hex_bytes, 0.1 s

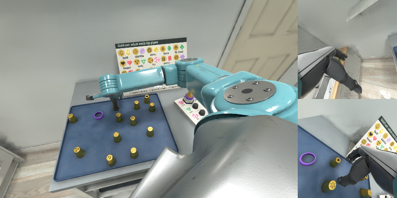R -156 497 457, 0 100 0, -7 0 100, 64, tips 15 7 124, 21 86 125, 4 86 126. L -506 -23 28, 0 100 0, 79 0 -62, 96, tips 15 12 123, 21 -106 124, 4 -106 125. Base. Head -52 46. Camera 1403, 0 72 69, 100 0 0

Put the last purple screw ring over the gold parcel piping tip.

8A87F58057FF7FB72553F800800800800800800800800800800800800800800800000800800800800800800800800800800800800800800
